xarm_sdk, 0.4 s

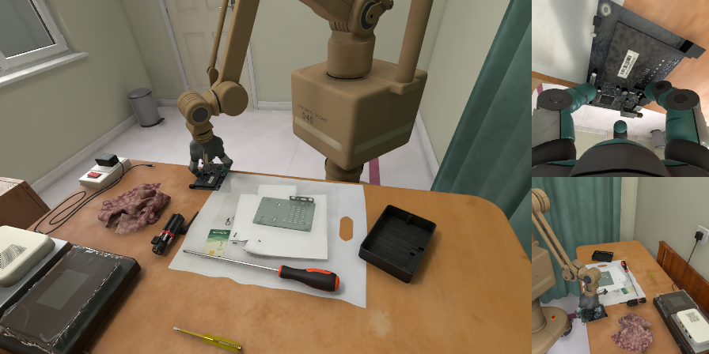R 593 9 29, -5 -19 -98, 65 -75 11, 72, tips 0 -46 119, 40 23 120, -40 23 120. Camera 726 715 508, -32 -71 -62, -87 48 -10
arm.set_servo_cartesian([593.2, 9.5, 29.1, 173.6, 9.4, 39.6])
arm.set_gripper_position(461)
arm.move_thumb(0.0, -46.2, 119.3)
arm.move_index(40.2, 23.2, 120.1)
arm.move_middle(-40.3, 23.3, 119.8)

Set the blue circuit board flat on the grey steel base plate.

arm.set_servo_cartesian([589.3, 6.1, 28.4, 173.7, 9.5, 39.6])
arm.set_gripper_position(465)
arm.move_thumb(0.0, -46.4, 119.4)
arm.move_index(40.3, 23.3, 119.1)
arm.move_middle(-40.2, 23.1, 119.8)
